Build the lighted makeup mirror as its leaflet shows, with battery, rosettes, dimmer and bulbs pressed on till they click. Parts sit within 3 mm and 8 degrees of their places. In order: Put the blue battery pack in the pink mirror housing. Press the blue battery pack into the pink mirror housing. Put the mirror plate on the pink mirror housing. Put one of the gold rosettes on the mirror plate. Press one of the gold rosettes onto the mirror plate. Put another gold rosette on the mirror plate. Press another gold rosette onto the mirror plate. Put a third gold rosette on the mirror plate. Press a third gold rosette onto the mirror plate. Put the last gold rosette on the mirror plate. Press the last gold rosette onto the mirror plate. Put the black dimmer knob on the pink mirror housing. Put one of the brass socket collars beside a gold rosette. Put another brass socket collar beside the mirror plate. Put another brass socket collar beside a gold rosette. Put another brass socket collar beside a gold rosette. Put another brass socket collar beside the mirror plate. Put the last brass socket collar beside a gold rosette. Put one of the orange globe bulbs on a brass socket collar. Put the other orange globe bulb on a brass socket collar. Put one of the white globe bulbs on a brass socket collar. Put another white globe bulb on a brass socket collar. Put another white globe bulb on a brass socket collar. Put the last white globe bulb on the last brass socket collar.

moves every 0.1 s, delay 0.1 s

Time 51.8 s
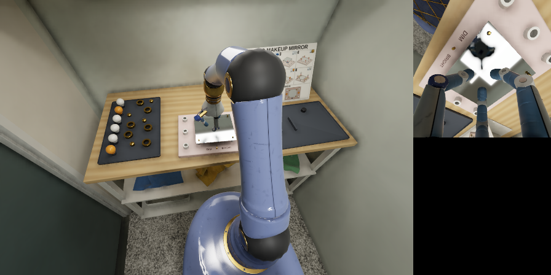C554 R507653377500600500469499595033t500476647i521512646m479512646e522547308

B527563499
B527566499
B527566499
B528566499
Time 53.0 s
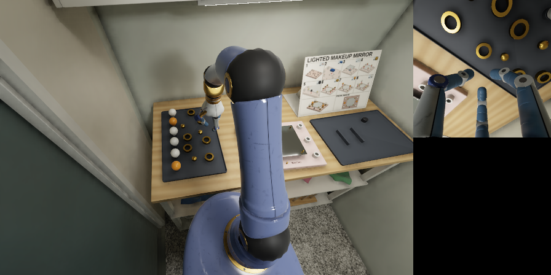C554 R507653377500600500469500595033t500476647i521512646m479512646e521547308

B506514499
hold
hold
hold
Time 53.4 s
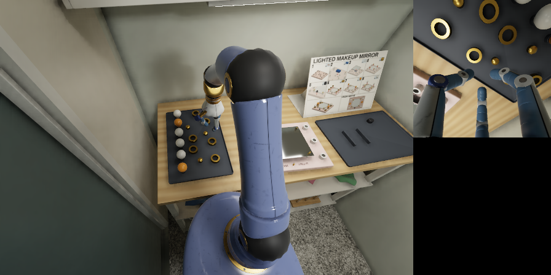C554 R507653377500600500469500595033t500476647i521512646m479512646e519547309

hold
R499500499
R497501492
R493503483
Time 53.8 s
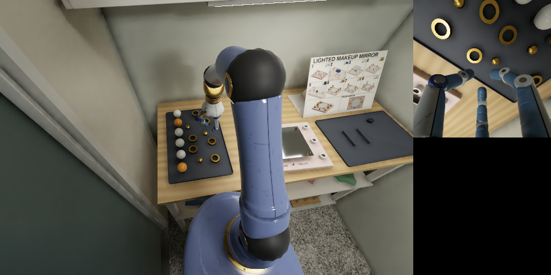C554 R507653376500600501469499595033t500476647i521512646m479512646e519547309

R488505471500499500500
R484507462
R482508455499499500500
R481510453
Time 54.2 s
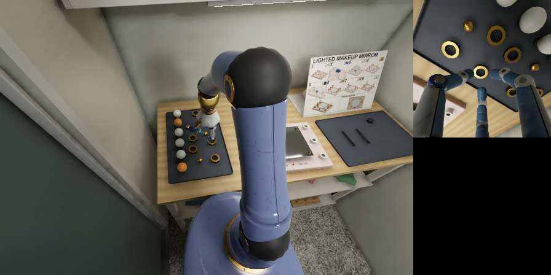C554 R501656363500600501468499595033t500476647i521512646m479512646e518543302

R481513455
R484516461
R490518475499499499500
R496517490
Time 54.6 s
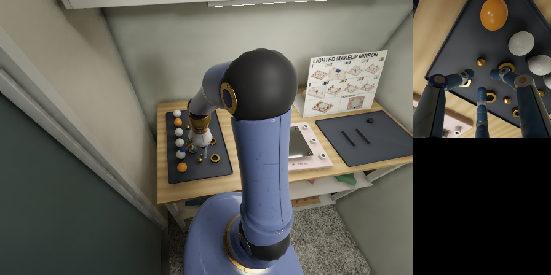C554 R494662346500600500467500594033t500476647i521512646m479512646e517540295

R499512498
hold
hold
hold
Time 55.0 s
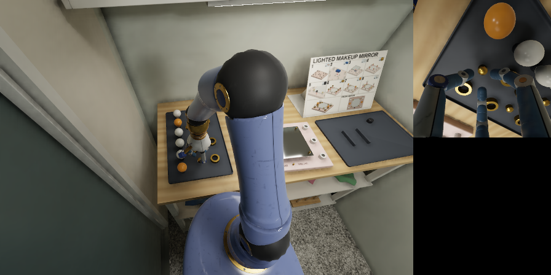C554 R493666344501600500467501594033t500476647i521512646m479512646e514541297

hold
hold
hold
R500500501
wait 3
R500508499
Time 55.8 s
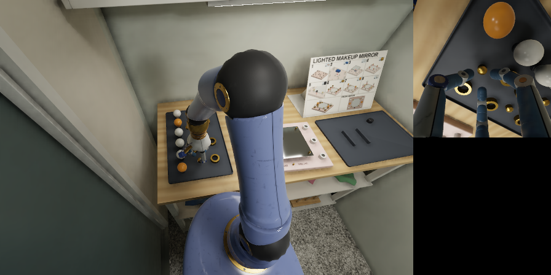C554 R493666345501600500467501594033t500476647i521512646m479512646e515541297

R500517499
R500521500
R500520500
R500512500500500501500
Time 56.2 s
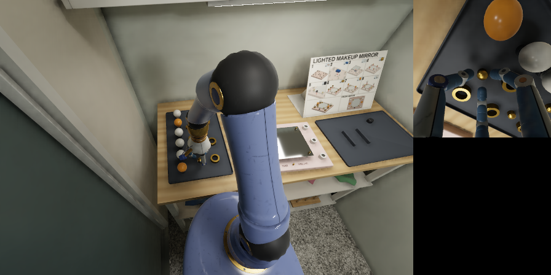C554 R493672345501600499467501594033t500476647i521512646m479512646e513544300

R500504500
hold
hold
R500501500
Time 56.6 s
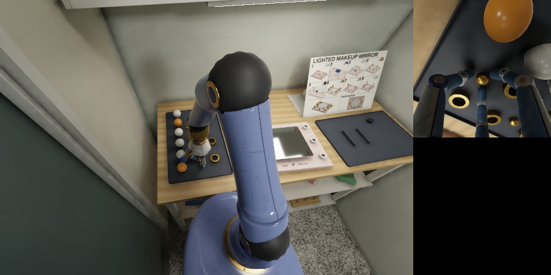C554 R493675345500600499467501594033t500476647i521512646m479512646e512545303

R500502500
hold
hold
R500500500
R500499500
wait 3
Rt500505500i496498500m504498500
hold
Rt500506500i496498500m504498500
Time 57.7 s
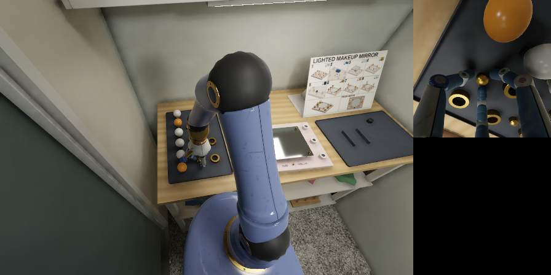C554 R493675345500600499467501594029t500478647i520511647m480511647e512545303

Rt500505500i496498500m504498500
Rt500505500i496498500m504498500
Rt500505500i496497500m504498500
Rt500501500i499499500m501500500
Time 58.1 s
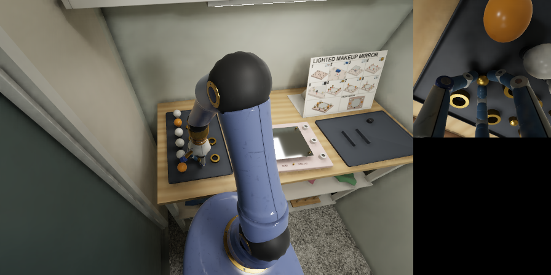C554 R493675345500600499467501594019t500484647i516509647m484509647e512545303

Rt500506497i492495496m507495496
Rt500512493i485491491m514491491
Rt500516491i481489488m519489488
Rt500514492
Rm518491490
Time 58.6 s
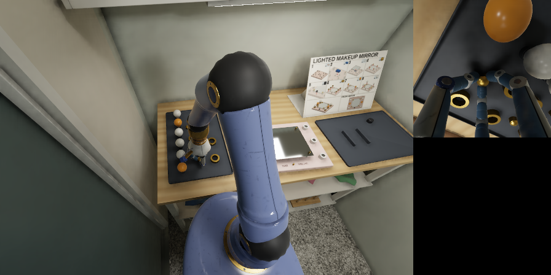C554 R493675345500600499467501594015t500486646i514509646m486508646e512545303

R500497500t500513493
R500492500
R500487499
R500484500
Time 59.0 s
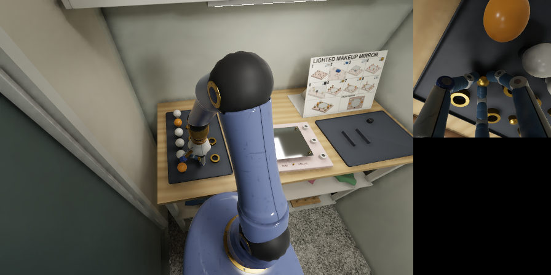C554 R493673345500600499467501594015t500486646i514509646m486508645e512544302

R501486500
hold
R500498500
hold
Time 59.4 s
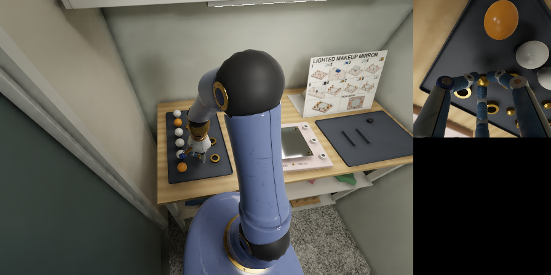C554 R493668345500600500467500594015t500486646i514509646m486508645e514542298

hold
R509499503500496500500
R520498507500492500500
R533496511500489500500
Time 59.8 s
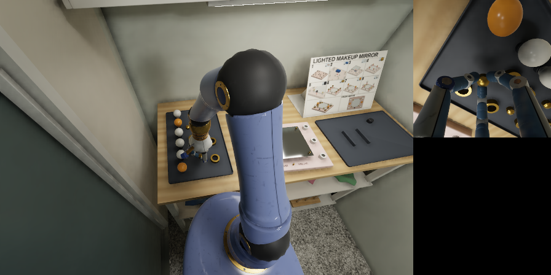C554 R496668345500600499463501593015t500486646i514509646m486508645e515542298

R543494514500488500500
R550493516500487500500
R552493517500486499500
R553493518500485499500
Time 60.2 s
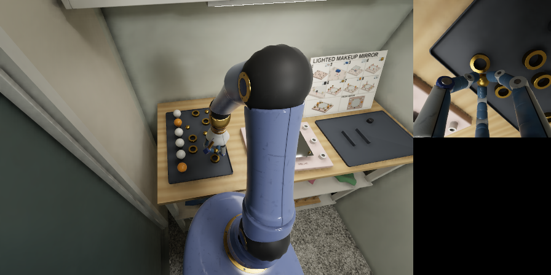C554 R514666351500600499447500585015t500486646i514509646m486508645e523541299

R553493519500485499500
R554493518500484500500
R553493517501484500500
R553493517501484499500
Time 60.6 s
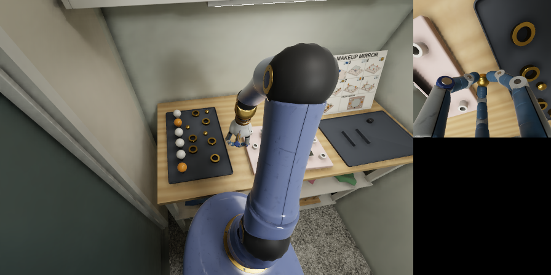C554 R537663359499600499429500570015t500486646i514509646m486508645e533542302

R552493518500483499500
R553493519500483499500
R553493518501483499500
R554493517501483499500
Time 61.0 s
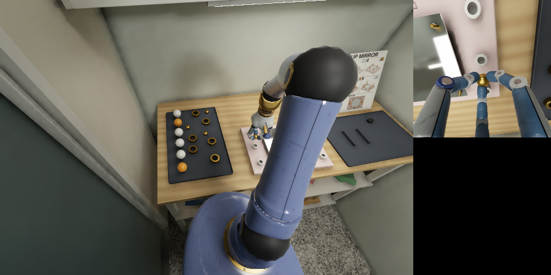C554 R559660366500600499414500551015t500486646i514509646m486508645e543544305

R554493517500484500500
R552493518500485500500
R553493518501485499500
R553493518501486499500
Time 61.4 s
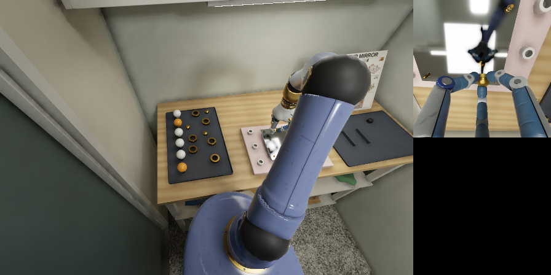C554 R582657373500600499404500529015t500486646i514509646m486508645e554550310

R552494518501487499500t500512494i482488488m518492490
R551498517501488499500
R546502515500490500500
R530510510500493500500
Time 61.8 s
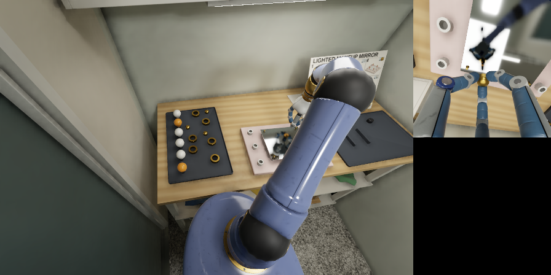C554 R604655380500600499401500510015t500486646i514508646m486509645e566559315

R513516505
R502511502501499499500
hold
R500500500501500499500
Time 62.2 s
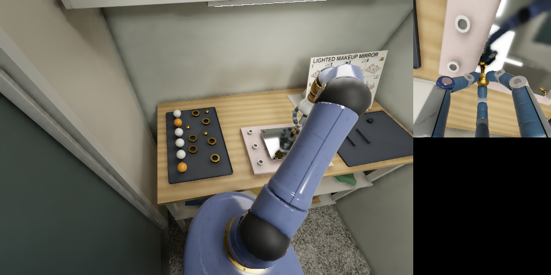C554 R610660382500600499400500506015t500486646i514508646m486509645e572566318

hold
hold
hold
R500502499i481490489
R500504498
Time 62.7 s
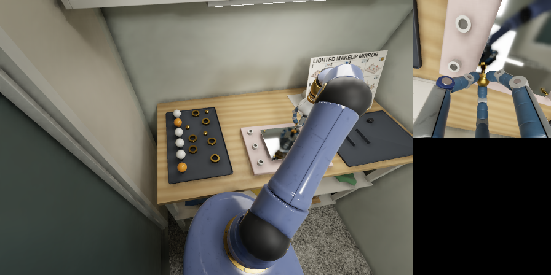C554 R610660382501600500400501506015t500486646i514508646m486509645e571566318

R500504498
R500504499
R501506500
R501507500
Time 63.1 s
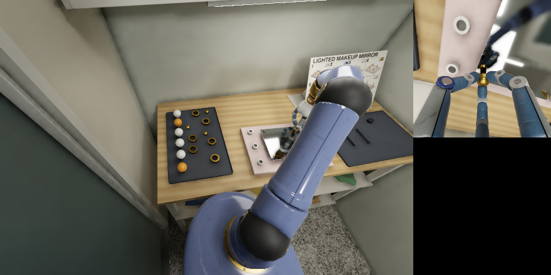C554 R610662382500600500400500506015t500486646i514508646m486509645e572566318

R500505500
hold
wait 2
R500501500
R500502500
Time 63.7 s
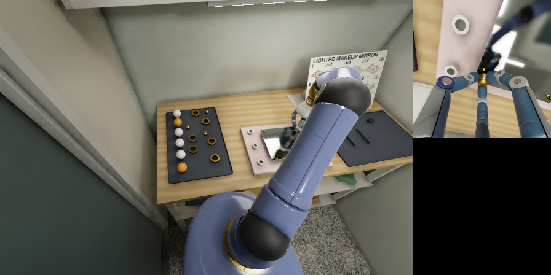C554 R610664382500600500400500506015t500486646i514508646m486509645e572567318

R500503500
R500503500
R500502500
hold
